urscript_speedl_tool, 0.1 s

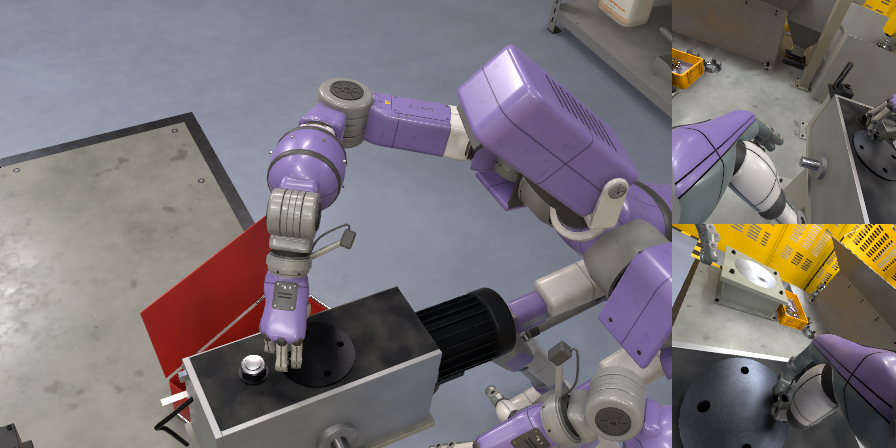R -21 1047 760, -1 100 1, -11 1 -99, 7, tips 15 36 124, 23 59 125, 6 59 124, -10 42 56. L 222 1014 628, -38 66 64, 68 -27 68, 96, tips 15 12 123, 21 -106 124, 4 -106 125, -13 -107 122. Camera 1690, 3 71 70, 100 -4 0

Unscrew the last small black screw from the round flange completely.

speedl(in_tool([-0.005, 0.000, -0.001, 0.06, -0.07, -1.87]), a=5) # right
rq_move(255) # right
set_thumb([0.000, 0.000, 0.000]) # right
set_index([0.000, 0.000, 0.000]) # right
set_middle([0.000, 0.000, 0.000]) # right
set_ring([0.000, 0.000, 0.000]) # right
speedl(in_tool([0.000, 0.000, -0.001, 0.00, 0.00, 0.00]), a=5) # left
rq_move(0) # left
set_thumb([0.000, 0.000, 0.000]) # left
set_index([0.000, 0.000, 0.000]) # left
set_middle([0.000, 0.000, 0.000]) # left
set_ring([0.000, 0.000, 0.000]) # left
